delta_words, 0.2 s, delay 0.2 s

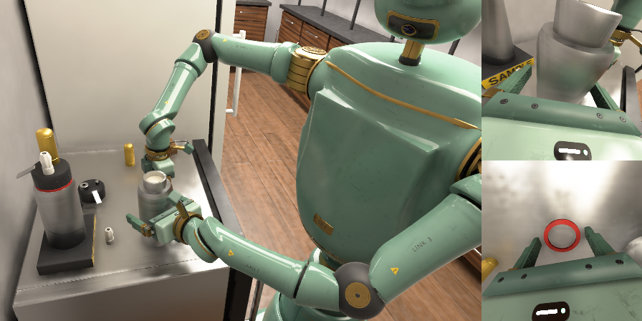R -171 644 777, 0 100 0, 55 0 -83, 85. L -153 570 616, -71 26 66, 68 0 73, 110. Base. Camera 657, 6 55 83, 99 -11 0

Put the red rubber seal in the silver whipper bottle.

R right 0 tipaway 0 L down 1 tipaway 0 close 40 B500500500
